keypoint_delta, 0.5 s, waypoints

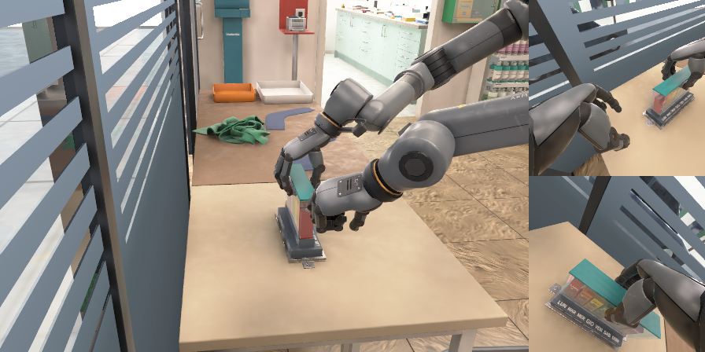R 82 421 896, 0 100 -1, -99 0 -15, 34, tips 17 19 124, 26 70 125, 6 70 125, -15 70 121. L 126 380 666, 8 90 42, 99 -1 -16, 28, tips 17 -16 123, 26 -77 125, 6 -44 75, -13 -40 66. Base. Camera 552, 0 40 92, 100 -1 0

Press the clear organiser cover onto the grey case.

R500503501485500497514500501t502529492i499483495m500492498r500495499 L500500500505500500496500501t500500500i501500500m500500500r500500499 B500500500
